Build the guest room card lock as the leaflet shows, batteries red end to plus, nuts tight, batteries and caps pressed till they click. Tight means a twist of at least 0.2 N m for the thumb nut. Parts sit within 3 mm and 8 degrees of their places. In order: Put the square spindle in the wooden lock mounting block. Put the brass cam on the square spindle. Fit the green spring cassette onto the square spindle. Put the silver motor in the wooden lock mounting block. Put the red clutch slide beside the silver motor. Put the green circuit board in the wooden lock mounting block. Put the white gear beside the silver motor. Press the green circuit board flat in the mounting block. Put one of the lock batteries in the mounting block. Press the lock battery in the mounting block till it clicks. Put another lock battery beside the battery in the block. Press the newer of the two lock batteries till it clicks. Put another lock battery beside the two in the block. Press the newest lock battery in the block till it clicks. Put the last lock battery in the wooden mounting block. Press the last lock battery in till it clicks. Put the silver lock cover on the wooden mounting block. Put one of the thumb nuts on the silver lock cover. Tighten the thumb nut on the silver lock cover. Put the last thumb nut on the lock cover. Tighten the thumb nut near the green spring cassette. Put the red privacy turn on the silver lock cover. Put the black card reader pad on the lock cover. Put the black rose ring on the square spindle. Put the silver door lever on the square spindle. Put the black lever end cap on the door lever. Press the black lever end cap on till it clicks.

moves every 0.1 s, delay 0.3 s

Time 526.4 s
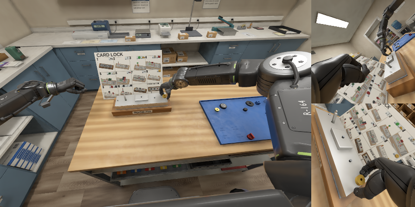C549 R515617368502600498436502577036t512515604i520564605m506564605r491534556l482533550e582543307 L409598358559573534433568470000t529446585i517465554m504466554r492468549l481468546e382564268 E495548

hold
hold
hold
hold
R500500499
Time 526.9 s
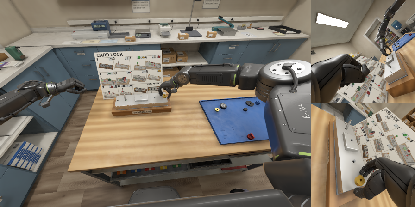C549 R514617368501600499422501563036t512515604i520564605m506564605r491534556l482533550e584547307 L409598358559573534433568470000t529446585i517465554m504466554r492468549l481468546e382564268 E495548

R499500499
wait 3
R501499499
hold
hold
Rt500505500i500495500m500495500
hold
Ri500495500m500495500
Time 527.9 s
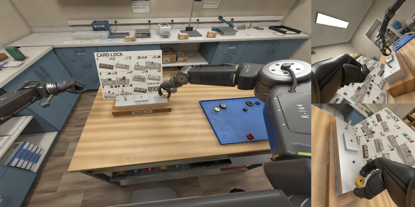C549 R514617368501600499422501563036t512515604i520564605m506564605r491534556l482533550e584547307 L409598358559573534433568470000t529446585i517465554m504466554r492468549l481468546e382564268 E495548

Rt500503500i500495500m500494500
Rt500503500i500495500m500495500
Rt500503500i500495500m500494500
Rt500499500i500495500m500494500
Rt500504499i499498499m500497498
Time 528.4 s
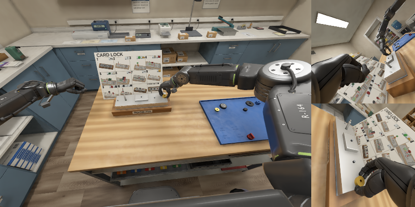C549 R514617368501600499422501563024t513520604i520557605m506556606r491534556l482533550e584547307 L409598358559573534433568470000t529446585i517465554m504466554r492468549l481468546e382564268 E495548

Rt501516496i498493498m499493496r500500498l500500498
Rt503527491i498489496m499489494
R502499498500502500500t503529489i498487495m499487494r500500497
R502499498500506500500t503528489i498485495m499486494l501500498
R501499499500511500500r500500498
R502499499500515500500r500500498l501500498
R502499499500518500500r500500498l500500498
